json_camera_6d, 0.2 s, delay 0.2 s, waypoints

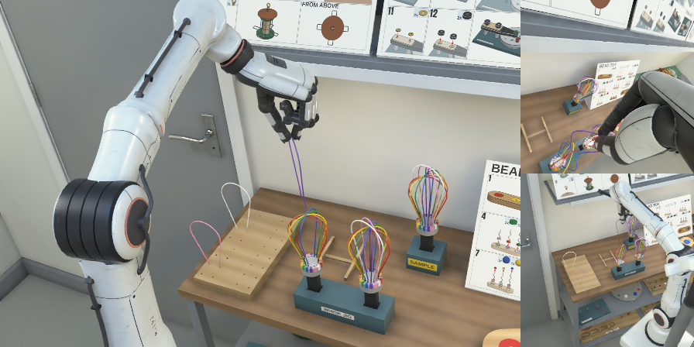R 61 -81 1221, 13 80 59, 98 -17 2, 0, tips 21 55 177, 23 75 179, 9 62 100, -14 58 89, -30 57 80. Base. Camera 1098, -14 -81 -57
{"arm": {"position": [0.061, -0.081, 1.221], "rotation": [-0.117, -0.580, 0.806, 0.984, -0.175, 0.017], "gripper": 0.000, "thumb": [0.021, 0.055, 0.177], "index": [0.023, 0.075, 0.179], "middle": [0.009, 0.062, 0.100], "ring": [-0.014, 0.058, 0.089], "little": [-0.030, 0.057, 0.080]}, "base": [0.000, 0.000, 0.000]}

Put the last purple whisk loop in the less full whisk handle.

{"arm": {"position": [0.069, -0.075, 1.216], "rotation": [-0.091, -0.580, 0.809, 0.986, -0.166, -0.008], "gripper": 0.000, "thumb": [0.022, 0.058, 0.176], "index": [0.023, 0.072, 0.178], "middle": [0.009, 0.062, 0.101], "ring": [-0.014, 0.058, 0.089], "little": [-0.029, 0.057, 0.080]}, "base": [0.000, 0.000, 0.000]}
